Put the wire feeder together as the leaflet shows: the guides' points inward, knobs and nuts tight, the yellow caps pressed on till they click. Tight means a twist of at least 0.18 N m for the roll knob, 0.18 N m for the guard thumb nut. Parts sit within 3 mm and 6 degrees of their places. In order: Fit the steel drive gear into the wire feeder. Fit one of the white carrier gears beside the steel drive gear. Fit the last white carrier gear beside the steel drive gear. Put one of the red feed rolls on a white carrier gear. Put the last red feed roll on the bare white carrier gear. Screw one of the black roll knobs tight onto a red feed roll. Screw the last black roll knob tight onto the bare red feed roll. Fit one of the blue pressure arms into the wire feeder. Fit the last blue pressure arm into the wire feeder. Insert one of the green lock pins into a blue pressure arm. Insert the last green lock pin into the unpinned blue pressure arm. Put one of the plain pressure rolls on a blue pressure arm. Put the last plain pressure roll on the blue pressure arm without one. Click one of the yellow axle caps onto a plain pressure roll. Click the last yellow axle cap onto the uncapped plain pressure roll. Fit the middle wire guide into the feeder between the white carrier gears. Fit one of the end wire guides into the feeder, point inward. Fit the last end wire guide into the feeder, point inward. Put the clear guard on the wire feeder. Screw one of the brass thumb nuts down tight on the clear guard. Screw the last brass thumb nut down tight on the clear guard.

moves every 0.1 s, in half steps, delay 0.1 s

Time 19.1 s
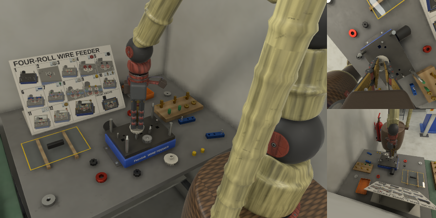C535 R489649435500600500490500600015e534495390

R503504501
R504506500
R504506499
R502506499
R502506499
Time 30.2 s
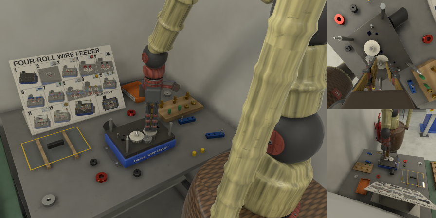C535 R501656443500600500490500600027e536499399

R468434459500502500500
R452442439500504500500
R447456433500504500500
R446468435498504501500
R442482431498506501500
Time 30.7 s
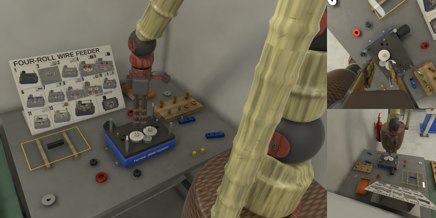C535 R490642430500600501493499600049e538490385

R437494424498506501500
R432504417498504501500
R432516417498504501500
R443544428498506501500
R454570443499506503500
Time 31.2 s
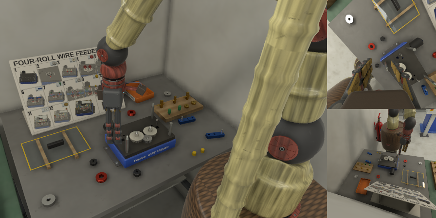C535 R472643409501600501498499600062e530490376

R465590456497506503500
R471594464499504503500
R482586471499504503500
R487568477
R493548488
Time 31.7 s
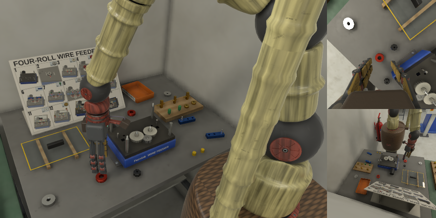C535 R464666399501600500503500600062e513504377

R500532494
R502516499
hold
R502498499500500500500
hold
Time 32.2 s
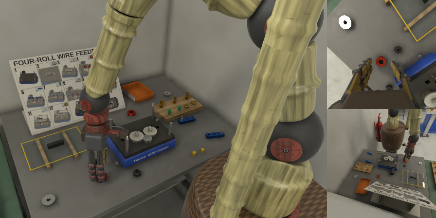C535 R463673398500600500503500600062e508509379

R502496499
R503498501
R504506500
R506516498
R503520497
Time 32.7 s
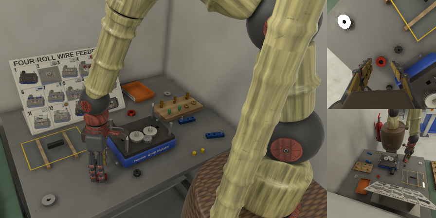C535 R463674398500600500503500600062e507510379

R501520497500500500466
R502516499
R503510501
R504504500
R504500499
